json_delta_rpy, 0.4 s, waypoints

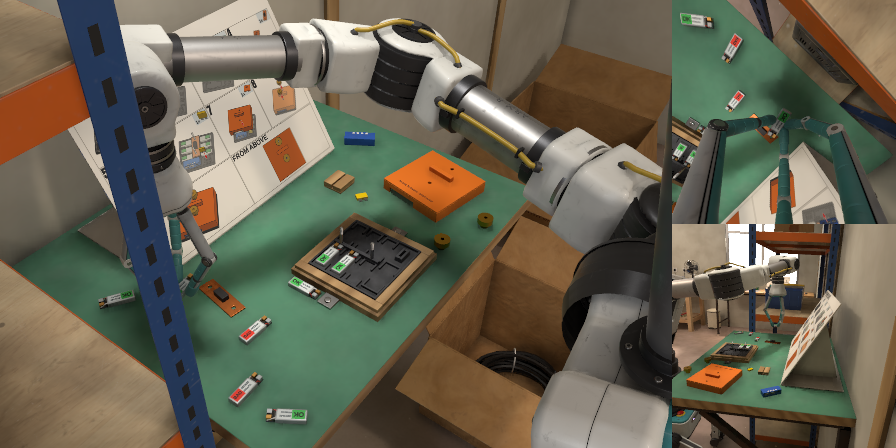R 608 12 926, 2 -1 -100, 100 8 2, 10, tips 0 -20 200, 5 4 198, -6 4 197. Camera 94 429 1582, 40 -63 -66, -85 -53 -1

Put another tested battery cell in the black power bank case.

{"arm": {"position": {"x": -120.9, "y": -118.9, "z": 1.1}, "rotation": {"roll": 0.2, "pitch": 1.4, "yaw": -5.8}, "grip": 0.00, "thumb": {"thumb_x": 0.0, "thumb_y": 15.0, "thumb_z": -5.0}, "index": {"index_x": -2.0, "index_y": -10.0, "index_z": -3.0}, "middle": {"middle_x": 0.0, "middle_y": -8.0, "middle_z": -2.0}}}
